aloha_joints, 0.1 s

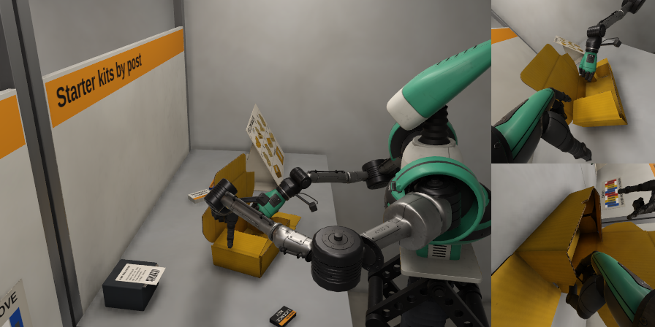R joints 27 42 -38 112 36 -50 -41, 528 -124 39, 61 -18 -77, 28 96 0, 0, tips 17 36 106, 20 50 107, 6 46 62, -10 43 56, -22 42 51. L joints 83 55 -78 90 117 -59 -49, 527 146 169, 4 -17 -99, -26 95 -17, 71, tips 15 12 123, 16 -105 124, 6 -43 74, -10 -40 66, -21 -39 60. Torso joints 297. Base. Camera 190 1163 809, 26 -89 -38, -96 -28 0
[1.455, 0.951, -1.363, 1.567, 2.049, -1.030, -0.853, 0.74, 0.015, 0.012, 0.123, 0.016, -0.105, 0.124, 0.006, -0.043, 0.074, -0.010, -0.040, 0.066, -0.021, -0.039, 0.060, 0.465, 0.726, -0.663, 1.959, 0.636, -0.870, -0.709, 0.00, 0.017, 0.036, 0.106, 0.020, 0.050, 0.107, 0.006, 0.046, 0.062, -0.010, 0.043, 0.056, -0.022, 0.042, 0.051, 0.297, 0.000, 0.000, 0.000]

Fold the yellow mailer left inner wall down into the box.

[1.431, 0.953, -1.346, 1.545, 2.084, -1.038, -0.921, 0.72, 0.015, 0.007, 0.124, 0.015, -0.103, 0.124, 0.006, -0.043, 0.074, -0.010, -0.040, 0.066, -0.021, -0.039, 0.060, 0.462, 0.720, -0.675, 1.929, 0.639, -0.854, -0.723, 0.00, 0.020, 0.054, 0.095, 0.023, 0.035, 0.096, 0.006, 0.045, 0.062, -0.011, 0.042, 0.056, -0.021, 0.041, 0.051, 0.297, 0.000, 0.000, 0.000]
